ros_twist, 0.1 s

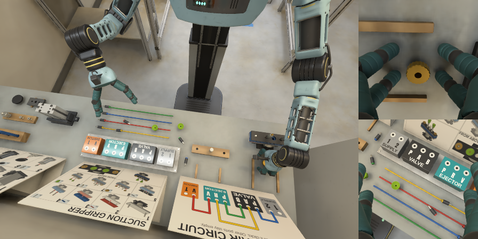R 447 -302 286, 58 34 -74, 50 -87 0, 112, tips 19 -66 131, 19 66 131, -19 66 131, -19 -66 131. L 527 327 16, 0 0 -100, -100 -1 0, 41, tips 19 29 131, 19 -29 131, -19 -30 131, -19 29 131. Base. Camera 649 -21 803, -33 -9 -94, -16 99 -4

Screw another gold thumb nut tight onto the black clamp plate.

right_twist: {linear: {x: 0.000, y: 0.000, z: 0.000}, angular: {x: 0.00, y: 0.00, z: 0.00}}
right_gripper: {position: 0.112}
right_thumb: {thumb_x: 0.000, thumb_y: 0.000, thumb_z: 0.000}
right_index: {index_x: 0.000, index_y: 0.000, index_z: 0.000}
right_middle: {middle_x: 0.000, middle_y: 0.000, middle_z: 0.000}
right_ring: {ring_x: 0.000, ring_y: 0.000, ring_z: 0.000}
left_twist: {linear: {x: 0.001, y: -0.004, z: 0.002}, angular: {x: 0.00, y: 0.00, z: 0.00}}
left_gripper: {position: 0.041}
left_thumb: {thumb_x: 0.000, thumb_y: 0.000, thumb_z: 0.000}
left_index: {index_x: 0.000, index_y: 0.000, index_z: 0.000}
left_middle: {middle_x: 0.000, middle_y: 0.000, middle_z: 0.000}
left_ring: {ring_x: 0.000, ring_y: 0.000, ring_z: 0.000}
cmd_vel: {linear: {x: 0.000, y: 0.000}, angular: {z: 0.00}}
